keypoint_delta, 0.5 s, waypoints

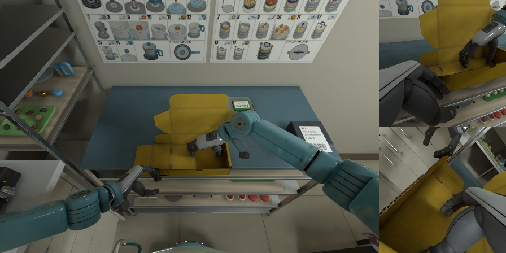R 58 605 341, -1 100 7, -100 -1 5, 80, tips 15 -1 124, 21 93 125, 4 94 125. L -109 579 213, 64 77 1, 2 0 -100, 25, tips 15 -27 124, 21 -67 125, 4 -67 125. Base. Head 0 52. Camera 622, 0 79 62, 100 0 0

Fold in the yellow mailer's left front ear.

R498509499509498500501503500t499502500i501507499m499500500 L500510544516485495516485504t500500501i501499500m500499501 B500500500 E501500
